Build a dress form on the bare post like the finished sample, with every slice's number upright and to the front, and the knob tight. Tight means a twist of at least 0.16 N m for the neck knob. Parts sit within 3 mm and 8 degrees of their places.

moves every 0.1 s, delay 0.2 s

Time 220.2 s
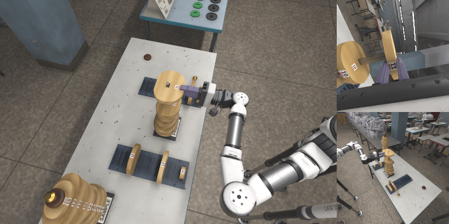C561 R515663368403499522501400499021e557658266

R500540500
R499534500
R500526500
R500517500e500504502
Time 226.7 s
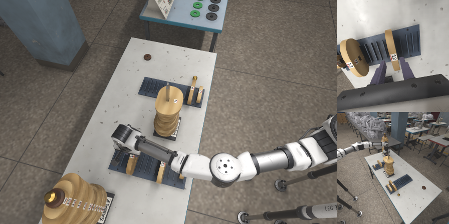C561 R463725319499600501403499523036e548657288

hold
hold
R500500500
hold
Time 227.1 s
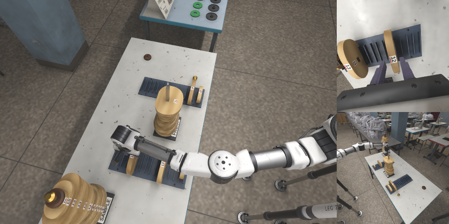C561 R463727319500600500403500523036e548658290

R500502500
R499504500
R499508500
R499511500
R499513500
R499513500
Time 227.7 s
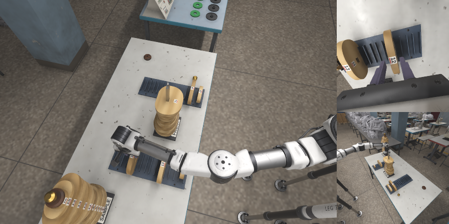C561 R463728319500600500403500523036e548659290

R500512500
R499510500
R499507500
hold
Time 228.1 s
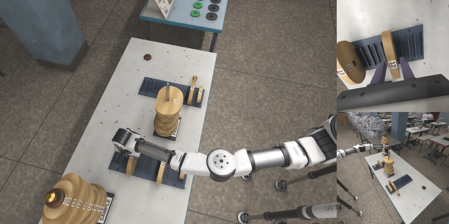C561 R462734319500600500403500523036e548662292

hold
hold
R500500500500500500464
hold
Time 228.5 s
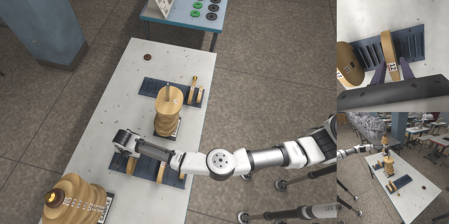C561 R462735319500600500403500523036e548663293

hold
hold
hold
hold
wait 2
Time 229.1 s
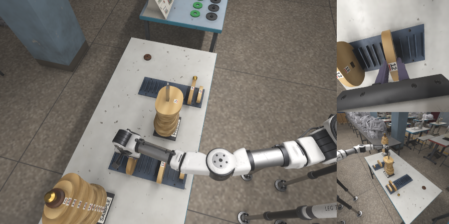C561 R462735319500600500403500523021e548663293

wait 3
R500495500e500494497
R500489500e499490496
R499478500
R500468501
R500461501
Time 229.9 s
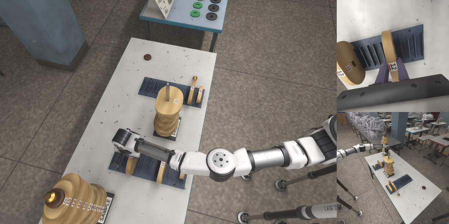C561 R462734319500600500403500523021e548661292

R500459500
R501458500500499501500
R503458500500499503500e503475484
R507460500501499507500
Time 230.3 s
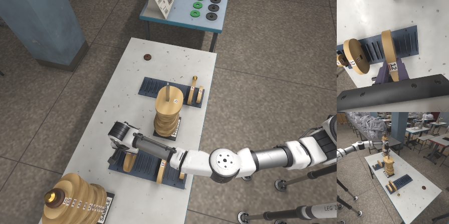C561 R462718319500600500403500523021e548654290

R510462500502498512500
R513468499503497516500
R514471500504496518500
R514475500504496518500e524481456
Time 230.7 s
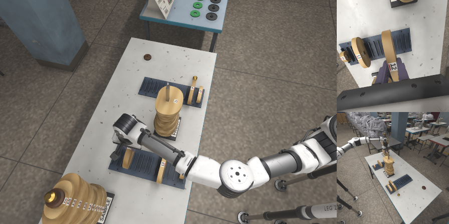C561 R465702319487599501403487520021e551644278

R515475500504496518500e524480462
R516475500503497518500
R516475501503497519500
R517475504503497519500
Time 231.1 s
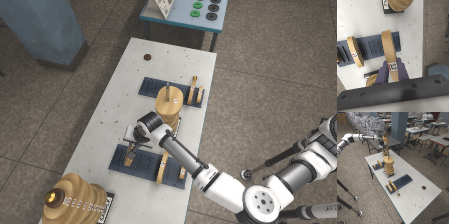C561 R470693319465594503408465515021e561637260

R518475505504497519500
R519474507503497519500
R519473508503497519500e518490484
R520472510503498519500e515491488
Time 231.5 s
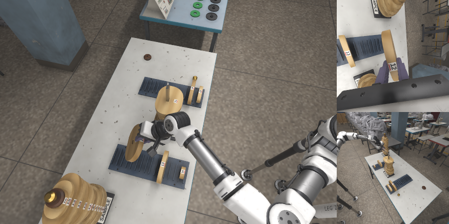C561 R478682320438579505422438508021e571631249

R521472512503499519500e512494491
R522471514502499519500
R523471517502499519500
R523470520502499519500
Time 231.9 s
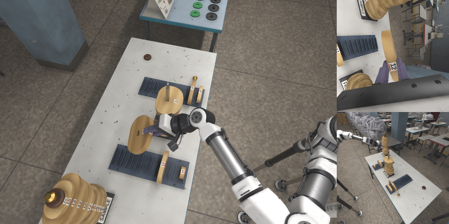C561 R486670325420559505441419504021e577628244

R523470523502499520500
R524470524502500520500
R525470525502500520500e488496514
R526472528502501519500e485494518
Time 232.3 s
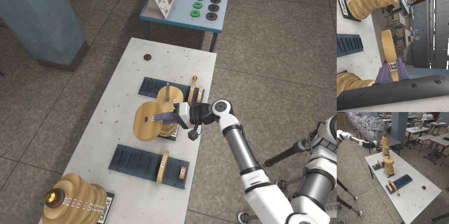C561 R495658333407535505465406501021e577628244

R526475531501502518500e482494522
R523483533501503514500e480497525
R518490534501504511500e480499526
R515498535501506507500e481502526
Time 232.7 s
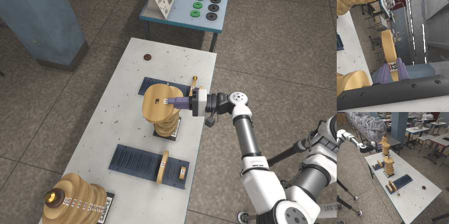C561 R505647345401510507490401500021e571626250

R513504535501507505500e483503524
R511507535500508503500
R509507533500507502500
R507505525500506501500
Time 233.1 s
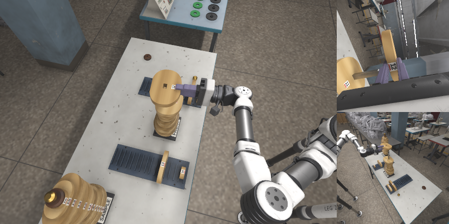C561 R511647359401501515499400499021e564627261

R505503516
R503501507500502500500
R501500503
hold
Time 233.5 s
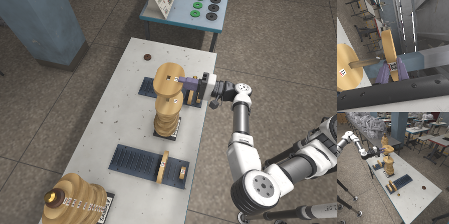C561 R513649368402500522500400499021e559629267

R500500500500500501500
hold
hold
hold
R498503499
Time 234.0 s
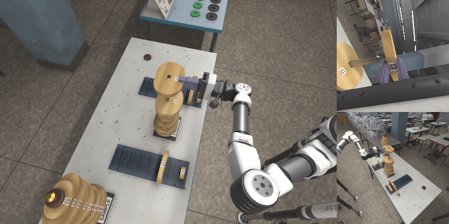C561 R513649369403500523500400500021e559629268

R496507499
R496511499
R499512499
R500514499e498504501
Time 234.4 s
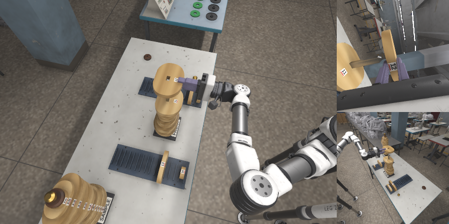C561 R513651368403500523500400500021e559630268

R500515500
R499514500
R500515500
R500516500
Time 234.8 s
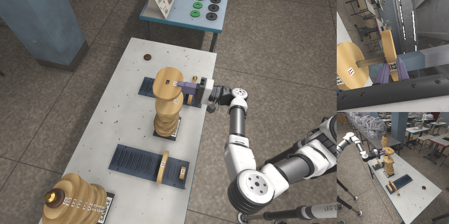C561 R512657368403500523500400500021e558632268

R500518500
R499526500e495513505
R499532500e494516506
R499532500e494516506
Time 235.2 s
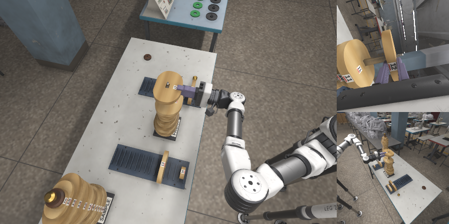C561 R512663368403500523500400499021e556637269

R499525500500500500500
R499517499
R499512499
R499507499
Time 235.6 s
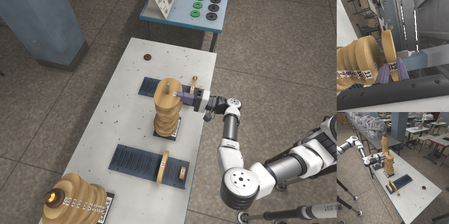C561 R512675368403500523500400500021e554643272

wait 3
R499499499500499500515
R499499499500499500504
hold
hold
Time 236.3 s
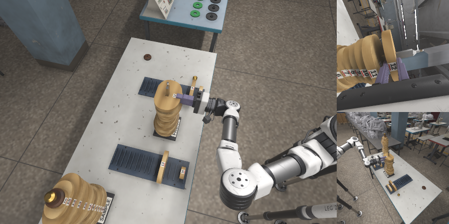C561 R512678368403500523500400500021e554645272

R500499500
hold
hold
hold
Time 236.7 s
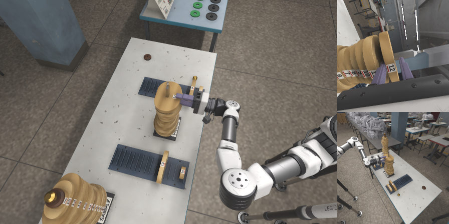C561 R512679368403501523499400500027e554645272

hold
R500496501501500502507
hold
hold
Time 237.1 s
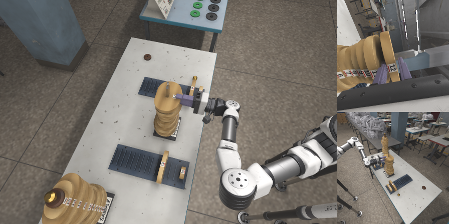C561 R512679368403501522499400500028e554645272

R501496501500501501500
hold
hold
hold
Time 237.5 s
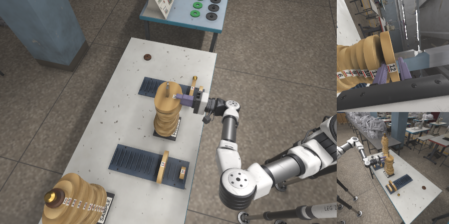C561 R512679368403501523499400500028e554645272

R503496500
R507496499
R511496498
R514496497
R514496496
